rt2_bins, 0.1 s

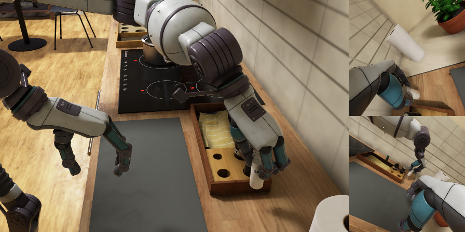R 573 -170 1053, 9 3 -100, 96 26 10, 68, tips 21 13 154, 30 102 154, 6 102 154. L 894 -68 1028, 18 20 -96, -75 66 -1, 20, tips 22 -34 154, 29 -77 154, 6 -72 154. Base. Camera 840 -619 1483, -19 82 -53, 97 23 0

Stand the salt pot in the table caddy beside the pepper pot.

0 128 128 128 128 128 128 108 128 128 128 128 128 128 128 128 128 121 132 127 128 128 126 245 128 128 128 128 128 128 128 128 128 128 128 128
